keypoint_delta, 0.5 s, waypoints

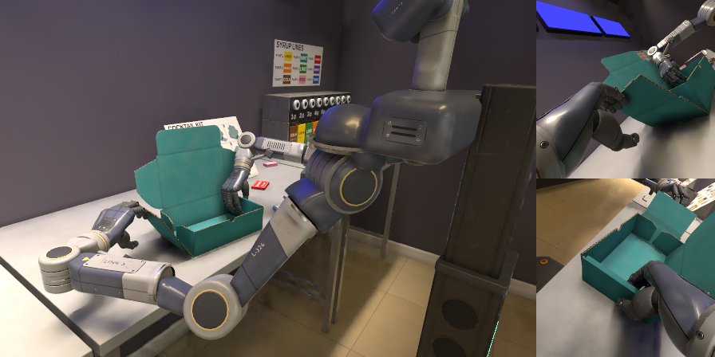R -68 451 1030, 21 97 -13, -57 1 -82, 3, tips 16 37 124, 20 55 126, 3 53 124, -13 51 121, -27 51 108. L -309 397 762, 12 60 79, -13 80 -58, 55, tips 15 -12 124, 21 -82 126, 3 -82 125, -12 -82 122, -27 -84 109. Base. Camera 1368, 1 31 95, 100 -4 0

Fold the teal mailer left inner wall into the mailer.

R500508500499499495504500503t498533483i500477489m501495499r501497499l500500500 L514487524509501501515491503t500500500i500500500m500501500r500500500l500500500 B500500500
